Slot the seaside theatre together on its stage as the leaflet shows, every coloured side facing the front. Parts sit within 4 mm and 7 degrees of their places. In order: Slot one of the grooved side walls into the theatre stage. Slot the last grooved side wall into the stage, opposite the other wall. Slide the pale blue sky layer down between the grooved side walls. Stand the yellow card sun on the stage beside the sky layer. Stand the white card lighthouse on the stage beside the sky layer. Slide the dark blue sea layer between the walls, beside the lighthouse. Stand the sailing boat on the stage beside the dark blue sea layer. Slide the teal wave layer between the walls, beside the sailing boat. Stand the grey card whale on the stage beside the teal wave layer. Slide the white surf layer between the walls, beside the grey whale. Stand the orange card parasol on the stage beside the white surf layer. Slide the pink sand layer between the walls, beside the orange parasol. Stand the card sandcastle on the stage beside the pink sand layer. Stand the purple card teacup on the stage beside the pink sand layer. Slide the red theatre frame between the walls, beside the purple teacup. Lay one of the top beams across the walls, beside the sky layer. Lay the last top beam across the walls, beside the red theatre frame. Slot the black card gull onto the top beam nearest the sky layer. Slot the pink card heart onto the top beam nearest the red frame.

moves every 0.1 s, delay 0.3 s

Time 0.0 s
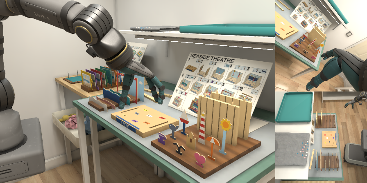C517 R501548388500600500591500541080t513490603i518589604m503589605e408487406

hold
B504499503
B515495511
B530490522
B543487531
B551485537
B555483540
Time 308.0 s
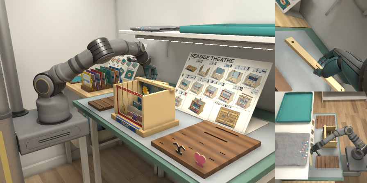C517 R515580574502600502571497570015t513525605i518552606m504552604e464528485

R484466443499503502500
R485470441499504502500
R486473440499504502500
R487478438498504502500e468506459
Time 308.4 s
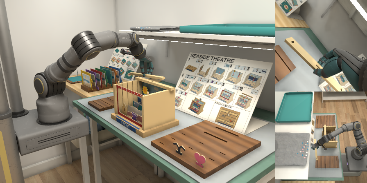C517 R509568555502600501572498569015t513525605i518552606m504552604e454521468

R488482437498505502500e468511460
R489487435499505502500
R489490434499505502500
R488494434499504502500
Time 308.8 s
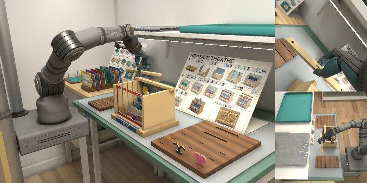C517 R504559534501600500576500565015t513525605i518552606m504552604e441520453

R488497435499503502500
R488499438499502502500
R488500443
R489500452499501501500
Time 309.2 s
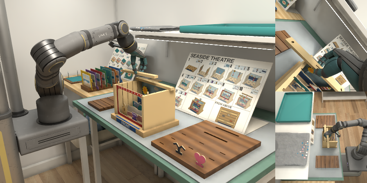C517 R499556511499600499579501561015t513525605i518552606m504552604e429526440

R491501461
R494503473
R497507483
R499509492e495510495
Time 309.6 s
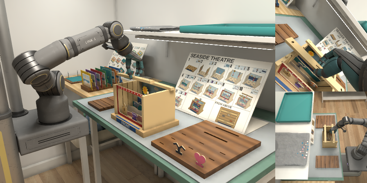C517 R495556492498600499580502560015t513525605i518552606m504552604e417533432

R500510497
hold
hold
hold
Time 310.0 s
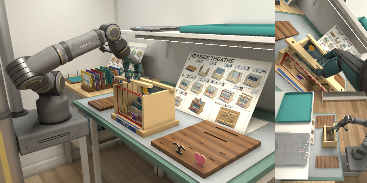C517 R493559486498600499580503560015t513525605i518552606m504552604e413537430

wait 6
R501501501
hold
hold
R501500501
hold
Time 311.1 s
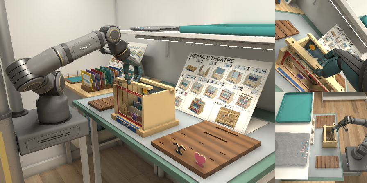C517 R493560486498600498580503560015t513525605i518552606m504552604e413538430

hold
R500500501
R500500502
hold
R500501502
R500503501
R500504501
R501504501
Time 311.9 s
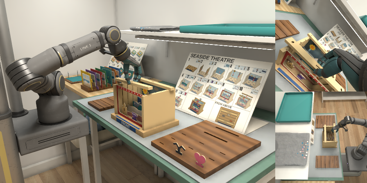C517 R493560487498600498580503560015t513525605i518552606m504552604e413538430

R501503501500500501500
R501503500
hold
hold
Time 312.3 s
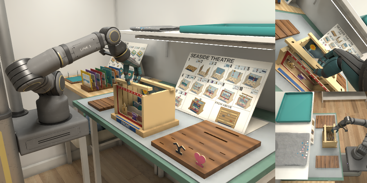C517 R493561487498600498580503560015t513525605i518552606m504552604e413539430

hold
hold
hold
hold
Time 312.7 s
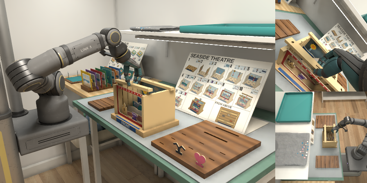C517 R493562487497600499580503560015t513525605i518552606m504552604e413539430

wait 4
R500501500
R500502500
R501503500
R501503501
R501503501
R501503501
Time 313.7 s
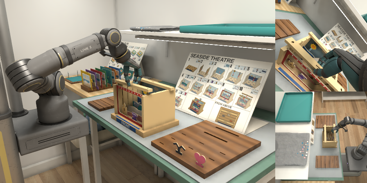C517 R493562487497600499580503560015t513525605i518552606m504552604e413539429

R501504500501500501500
R501504500502500501500
R501504500503500502500
R501503500
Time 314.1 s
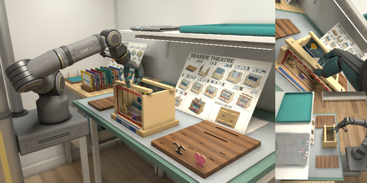C517 R493564487497600498580503560015t513525605i518552606m504552604e412539429

hold
hold
Rt497493500i500505500m500507500
Rt497486499i500509500m501510499
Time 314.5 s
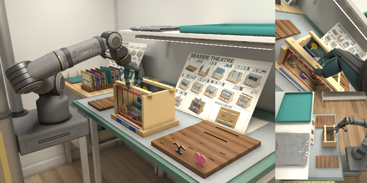C517 R493565487495600501580503560015t513525605i518552606m504552604e413540429

Rt497484498i500509500m501509498
Ri500507500m500505500
Rt500501500i500500499m499499502
Rt500507501i500497500m499497502
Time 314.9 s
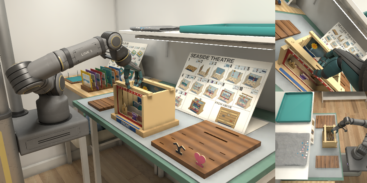C517 R493565487495600501580503560024t512520605i518555606m504557604e413541429

Rt500508501
Rt500506500
Rm499499501
hold
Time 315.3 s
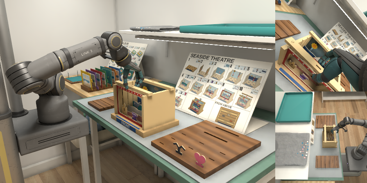C517 R493565487495600501580503560034t511513604i518560605m504560605e413541429

hold
hold
R502490498t502502501i500499500m500499500
R504481493501500499500t502503499i500497499m500498499
R511479478501500497500t502509498i500493498m500496498
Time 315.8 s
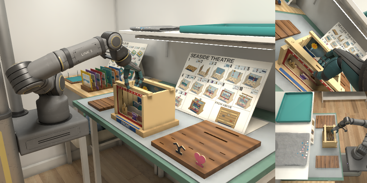C517 R493565487495600501580503560027t511519604i518558606m503558606e413541429

R520483463502501495500t501501500i500501500m501500500
R528489451503501493500i500502501m500501501e503514496
R532495446503501493500m500502501e508517496
R535503445502501494500i500501500e513517497
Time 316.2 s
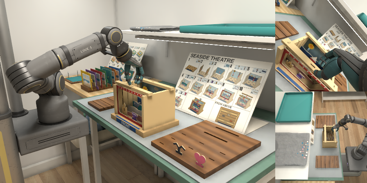C517 R495560482497600502580501560018t513524603i518554604m503555604e413540429

R536510446501501495500e515517498
R536519449501501496500
R534528451
R532536454500500498500
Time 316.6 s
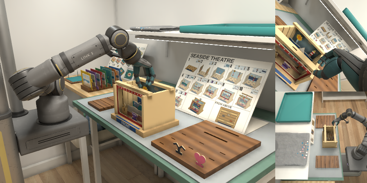C517 R506558463505600506581492559023t513521605i518557605m503557605e415545428

R529541456
R525544457500500498500e518523502
R522545458e519523503
R520545461500501498500e518524504
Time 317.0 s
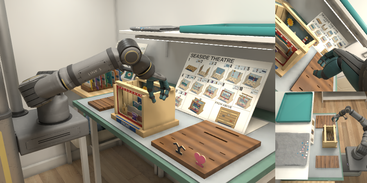C517 R518568446508599508580489558023t513521605i518557605m503557605e421551428

R517542464
R513538470499501498500
R510531476
R506525486
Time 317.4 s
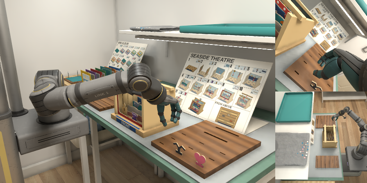C517 R525583431510599509580487558023t513521605i518557605m503557605e428559429

R503519494500500499500
R501511499
R501505501
hold
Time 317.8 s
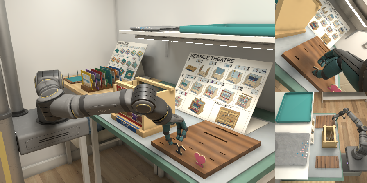C517 R528594423511599508580486558023t513521605i518557605m503557605e432564430

hold
hold
hold
Rt501515499i500492500m500490500
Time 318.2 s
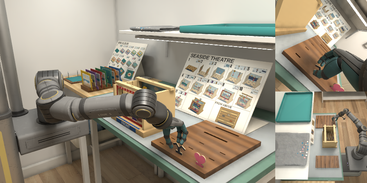C517 R529597423512599508580486558023t513521605i518557605m503557605e432565430

hold
Ri500492500m500491500
Ri500494500
hold
Rt500504499i500496500m500498499
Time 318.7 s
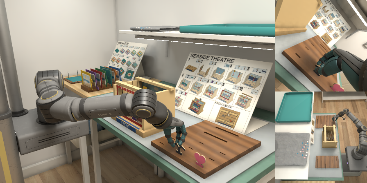C517 R529597423512599508580486558004t514533604i518550605m503549606e432565430

R500500500t500505498i500495499m500497498
Rt500507497i500494498
Rt500508497i500493497m501497498
Rt500510496
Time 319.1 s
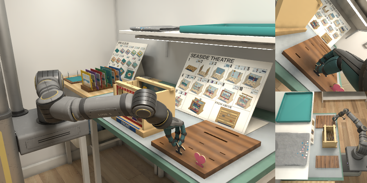C517 R529596423512599508580486558000t514534604i518547606m503547606e432565430

Rt500511495
hold
hold
R501498501
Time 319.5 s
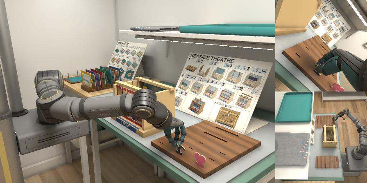C517 R529597423512599508580486558000t514535604i519546605m504547605e432565430

R501497501
R501493501
R500491501
R500488501
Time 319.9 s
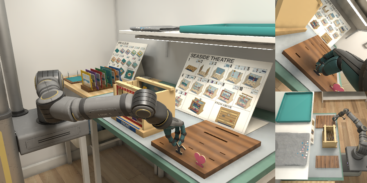C517 R529596423512599508580486558000t513536603i519546606m504547605e432565430

R500489501
R500492501
hold
R501498501
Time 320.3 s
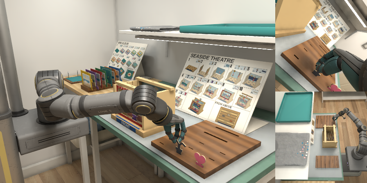C517 R529593423512599508580486558000t513536603i519546606m504547605e432564430

hold
hold
hold
R499492509
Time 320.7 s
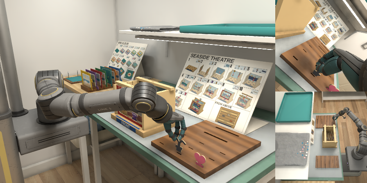C517 R529592423512599508580486558000t513536603i519546606m504547605e433563430

R497484518
R496474530e490494495
R495468539
R494462546
R493459549
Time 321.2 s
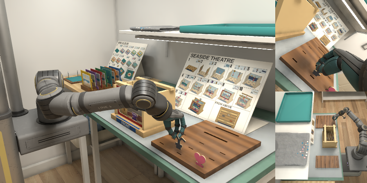C517 R529590426512599508580486558000t513536603i519546606m504547605e432562430

R493457550
R494457550e498479502
R493458550e502478504
R493459552502500501500e502480505
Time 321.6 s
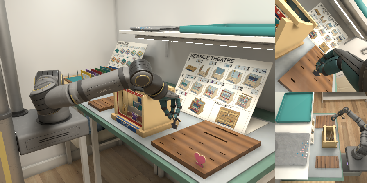C517 R527577440512599508580486558000t513536603i519546606m504547605e428557429

R491462553503501501500
R490466555505501501500
R488472558506502501500
R487477560507502502500e503485506
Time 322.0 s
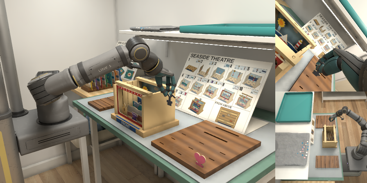C517 R524562457512599508580486558000t513536603i519546606m504547605e427549430

R486483560507502502500
R486488558507502502500
R486494553506501501500
R487498547505501501500
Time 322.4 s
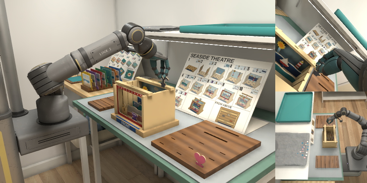C517 R520552477510598514582484555000t513536603i519546606m504548605e428542432

R490501538504501501500
R492503529e503496503
R496507518
R498510509501500500500
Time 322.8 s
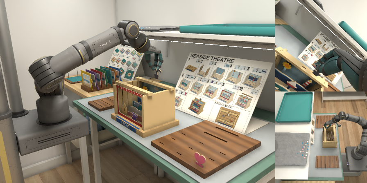C517 R516549496509597521583481552000t513536603i519546606m504548605e429537434

R500511503
R500510500
R501507500
hold
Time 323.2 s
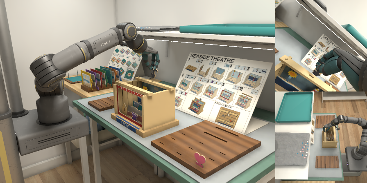C517 R514551504509597523584481551000t513536603i519546606m504548605e429537435

hold
hold
hold
hold
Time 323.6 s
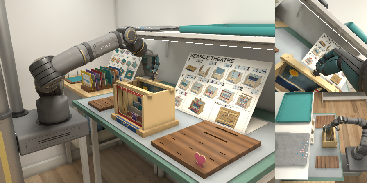C517 R514553504509597523584480551000t513536603i519546606m504548605e429537434

hold
R500501501
R500503501
R500504501
R501503500
R501502500
R502501499
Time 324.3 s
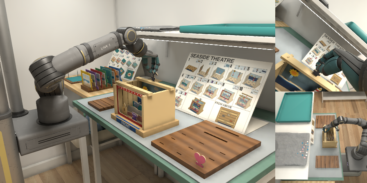C517 R514554504509597523584480551000t513536603i519546606m504548605e429538434

R501502500498500499500
R500504502496500497500
R498505504494499496500
R498506504493499495500
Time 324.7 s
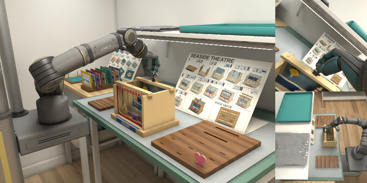C517 R514555504509597523584480551000t513536603i519546606m504548605e429538434

R498506504493500495500
R498506503494500496500
R499504503496500497500
R500503502
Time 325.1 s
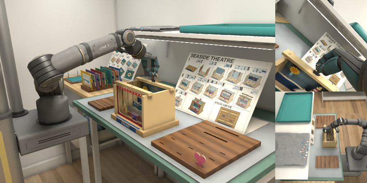C517 R513557505513598516582480553000t513536603i519546606m504548605e428536434

hold
hold
Rt498490501i500502500m500502500
Rt497483501
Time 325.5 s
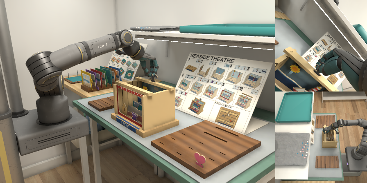C517 R513558506517598512582479554000t513536603i519546606m504548605e427534435

R500501500t498484500i500503500m500503500
Rt498489500i500502500m500501500
Rt500501500
Rt500506501i499500500m499499500
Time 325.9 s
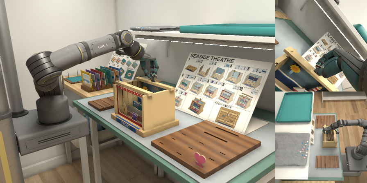C517 R513558506517598512582480554010t511526604i519548606m504549605e427534435

Rt501507501
hold
Rt500503500
hold
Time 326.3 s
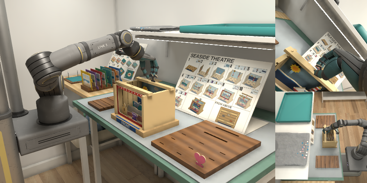C517 R513558505517598512582480554013t511524604i518549605m504550605e426534434

hold
R501488501
R501477501
R501470501
R500472501
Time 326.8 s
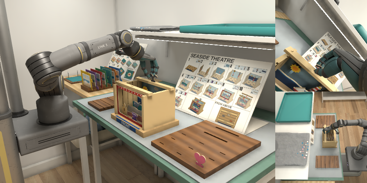C517 R513558505517598512582480554009t511528604i518549605m503549605e426534434

R500480501
hold
hold
hold
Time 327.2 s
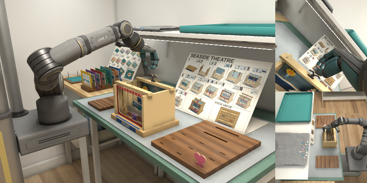C517 R513549506517598512582480554009t511528604i518549605m503549605e427532436

hold
B499499500
B497494500
B494487500
B491479500
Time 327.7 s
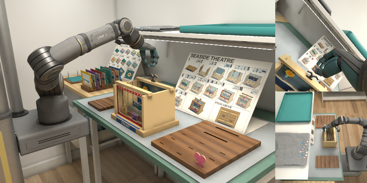C517 R513547506517598512582480554009t511528604i518549605m503549605e427531437

B488472500
B485466500
B481460500
B479454500
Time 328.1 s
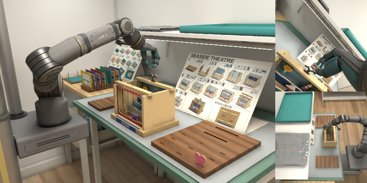C517 R514547499517598512582480554009t511528604i518549605m503549605e429531431

B477449499
B475445499
B473441500
B472437500
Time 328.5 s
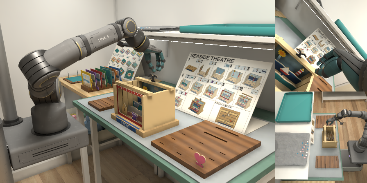C517 R518547480517598512582479554009t511528604i518549605m503549605e432531413

B471435500
B470434500
B469434500
B469433499
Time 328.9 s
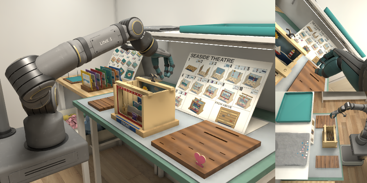C517 R523547452517598512582480554009t511528604i518549605m503549605e437531387

B470434499
B471436500
B472439500
B474442500
